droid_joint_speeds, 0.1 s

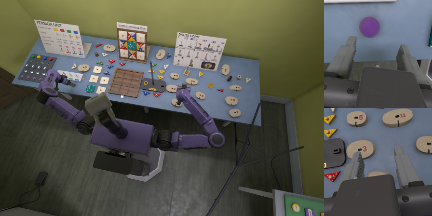R joints 151 81 33 133 42 69 -141, 516 -302 243, 71 1 -71, 2 -100 0, 50. L joints 140 61 -16 64 -7 -57 -40, 442 683 75, 20 -4 -98, -19 -98 0, 66. Torso joints 747. Base. Camera -95 -265 1331, 35 8 -93, 20 -98 -1

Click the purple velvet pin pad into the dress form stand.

[0.00, 0.00, 0.00, 0.00, 0.00, 0.00, 0.00, 0.47, -0.05, 0.03, 0.04, -0.07, 0.02, -0.04, -0.02, 0.29, 0.000, 0.000, 0.000, 0.00]
